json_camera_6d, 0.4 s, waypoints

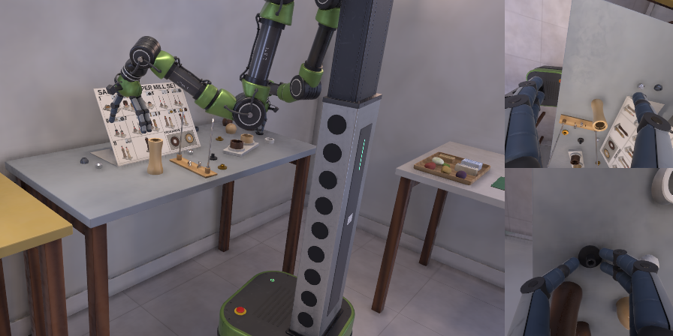R 41 -196 2217, -10 95 31, -36 26 -90, 29, tips 0 -23 145, 12 23 146, -12 24 146. L -385 -140 1362, -9 94 34, -85 -25 46, 126, tips 0 75 145, 12 -74 147, -12 -74 147. Base. Camera 605, 9 -93 -35
{"right": {"position": [0.041, -0.196, 2.217], "rotation": [0.927, 0.201, -0.316, -0.361, 0.256, -0.897], "gripper": 0.029, "thumb": [0.000, -0.023, 0.145], "index": [0.012, 0.023, 0.146], "middle": [-0.012, 0.024, 0.146]}, "left": {"position": [-0.385, -0.140, 1.362], "rotation": [-0.520, 0.252, -0.817, -0.850, -0.250, 0.464], "gripper": 0.126, "thumb": [0.000, 0.075, 0.145], "index": [0.012, -0.074, 0.147], "middle": [-0.012, -0.074, 0.147]}, "base": [0.000, 0.000, 0.000]}

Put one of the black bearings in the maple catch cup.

{"right": {"position": [0.041, -0.196, 2.217], "rotation": [0.927, 0.201, -0.316, -0.361, 0.256, -0.897], "gripper": 0.009, "thumb": [0.000, -0.013, 0.145], "index": [0.012, 0.013, 0.146], "middle": [-0.012, 0.014, 0.146]}, "left": {"position": [-0.385, -0.140, 1.362], "rotation": [-0.520, 0.251, -0.817, -0.850, -0.250, 0.464], "gripper": 0.126, "thumb": [0.000, 0.075, 0.145], "index": [0.012, -0.074, 0.147], "middle": [-0.012, -0.074, 0.147]}, "base": [0.000, 0.000, 0.000]}
